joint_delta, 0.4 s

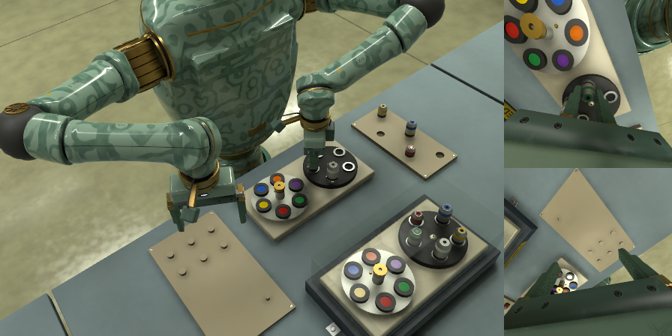R joints 130 62 -114 116 -109 106 -133, 431 -299 1042, 0 0 -100, -49 -87 0, 108. L joints 110 15 -110 119 115 -83 -6, 353 27 921, 0 0 -100, -76 65 0, 26. Torso joints 300. Camera 936 -494 1764, -58 34 -74, 58 81 -8

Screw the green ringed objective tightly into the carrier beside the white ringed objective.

R500500500500500500500500 L499499500497502499498493
